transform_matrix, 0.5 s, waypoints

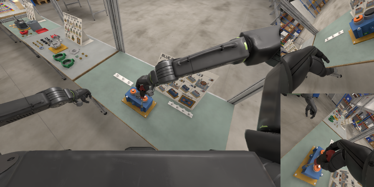R 414 -13 1145, -2 -2 -100, 67 74 -3, 26, tips 12 20 104, 20 60 105, 5 58 105, -8 33 49, -18 33 44. L 421 323 1043, 0 0 -100, -99 17 0, 10, tips 13 -24 105, 13 -56 106, 5 -37 62, -9 -34 55, -18 -33 50. Base. Head 0 56. Camera 124 1 1551, 56 0 -83, 0 -100 0
right matrix: -0.738 0.675 -0.022 0.414 0.675 0.737 -0.024 -0.013 0.000 -0.032 -0.999 1.145; gripper: 0.026; thumb: 0.012 0.020 0.104; index: 0.020 0.060 0.105; middle: 0.005 0.058 0.105; ring: -0.008 0.033 0.049; little: -0.018 0.033 0.044
left matrix: -0.169 -0.986 -0.002 0.421 -0.986 0.169 0.001 0.323 0.000 0.002 -1.000 1.043; gripper: 0.010; thumb: 0.013 -0.024 0.105; index: 0.013 -0.056 0.106; middle: 0.005 -0.037 0.062; ring: -0.009 -0.034 0.055; little: -0.018 -0.033 0.050
base: 0.000 0.000 0.000
head: 0.001 0.976

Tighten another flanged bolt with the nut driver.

right matrix: -0.170 0.985 -0.004 0.417 0.985 0.170 -0.008 -0.011 -0.007 -0.005 -1.000 1.146; gripper: 0.011; thumb: 0.016 0.045 0.096; index: 0.018 0.046 0.102; middle: 0.005 0.047 0.101; ring: -0.009 0.035 0.047; little: -0.018 0.035 0.043
left matrix: -0.169 -0.986 -0.002 0.421 -0.986 0.169 0.000 0.324 0.000 0.002 -1.000 1.042; thumb: 0.013 -0.023 0.105; index: 0.013 -0.055 0.106; middle: 0.005 -0.036 0.062
head: -0.002 0.976
